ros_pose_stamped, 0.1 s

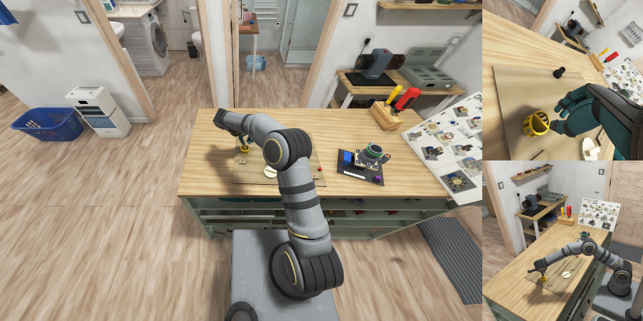R 568 134 86, 0 -1 -100, 47 -88 0, 14, tips 13 26 105, 20 52 105, 5 53 105. Base. Head 0 53. Camera 14 160 674, 60 0 -80, 0 -100 0
pose: {position: {x: 0.5685, y: 0.1342, z: 0.0862}, orientation: {x: 0.971, y: 0.240, z: 0.000, w: 0.003}}
gripper: {position: 0.0135}
thumb: {thumb_x: 0.0126, thumb_y: 0.0262, thumb_z: 0.1048}
index: {index_x: 0.0201, index_y: 0.0520, index_z: 0.1049}
middle: {middle_x: 0.0050, middle_y: 0.0528, middle_z: 0.1054}
base: {forward: 0.0000, left: 0.0000, turn_left: 0.000}
head: {pan: -0.001, tilt: 0.924}

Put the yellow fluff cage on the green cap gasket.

pose: {position: {x: 0.5690, y: 0.1361, z: 0.0837}, orientation: {x: 0.971, y: 0.241, z: 0.001, w: 0.001}}
thumb: {thumb_x: 0.0130, thumb_y: 0.0272, thumb_z: 0.1043}
index: {index_x: 0.0201, index_y: 0.0527, index_z: 0.1047}
middle: {middle_x: 0.0050, middle_y: 0.0527, middle_z: 0.1053}
head: {pan: 0.001, tilt: 0.924}
